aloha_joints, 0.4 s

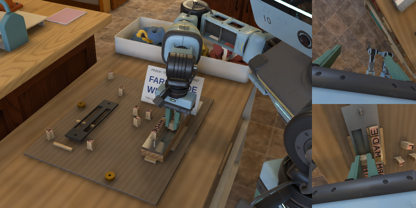R joints 133 67 -99 138 -92 88 19, 383 -277 68, 5 -4 -100, 78 -62 6, 15. L joints 161 59 -86 108 120 -115 57, 414 307 329, 0 0 -100, 0 -100 0, 110. Torso joints 280. Base. Camera 630 496 737, -20 -78 -59, -97 23 2
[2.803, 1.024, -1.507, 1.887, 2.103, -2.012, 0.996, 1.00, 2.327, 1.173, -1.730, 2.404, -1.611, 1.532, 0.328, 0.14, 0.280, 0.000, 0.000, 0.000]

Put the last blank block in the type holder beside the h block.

[2.803, 1.024, -1.507, 1.887, 2.103, -2.012, 0.997, 1.00, 2.311, 1.190, -1.731, 2.397, -1.599, 1.516, 0.296, 0.08, 0.280, 0.000, 0.000, 0.000]
